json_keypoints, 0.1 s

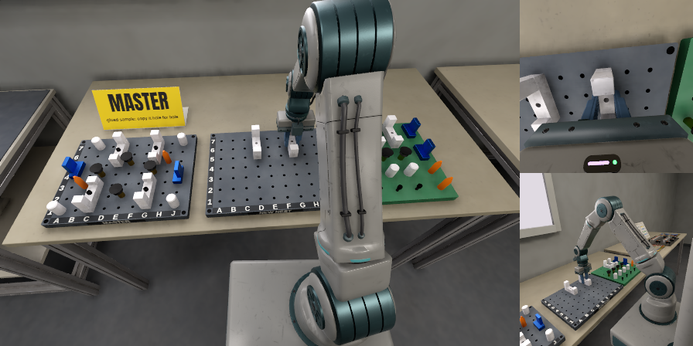R 555 33 39, 0 1 -100, 5 -100 -1, 26. Base. Head -1 54. Camera -4 149 644, 58 -1 -81, -1 -100 0
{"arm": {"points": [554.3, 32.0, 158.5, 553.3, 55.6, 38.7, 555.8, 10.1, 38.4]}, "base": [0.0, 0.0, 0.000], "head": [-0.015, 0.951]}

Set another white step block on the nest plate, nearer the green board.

{"arm": {"points": [554.2, 32.1, 158.5, 553.0, 62.7, 38.7, 556.2, 3.1, 38.3]}, "head": [-0.017, 0.949]}
